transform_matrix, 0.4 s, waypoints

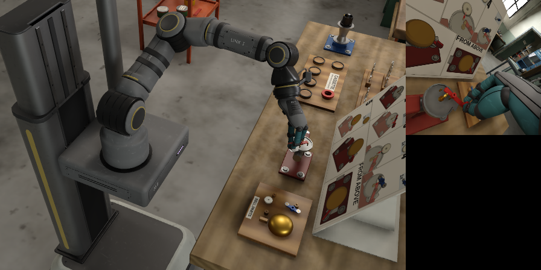R 497 91 107, 3 -8 -100, 64 -76 8, 0, tips 13 32 104, 19 44 106, 3 46 105. Base. Camera 561 -701 855, -26 67 -70, 92 40 4
matrix: 0.767 0.641 0.028 0.497 0.641 -0.763 -0.083 0.091 -0.032 0.082 -0.996 0.107; gripper: 0.000; thumb: 0.013 0.032 0.104; index: 0.019 0.044 0.106; middle: 0.003 0.046 0.105
base: 0.000 0.000 0.000

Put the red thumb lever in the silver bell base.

matrix: 0.772 0.636 0.015 0.497 0.633 -0.766 -0.109 0.090 -0.058 0.093 -0.994 0.105; thumb: 0.015 0.046 0.099; index: 0.017 0.034 0.102; middle: 0.004 0.040 0.102
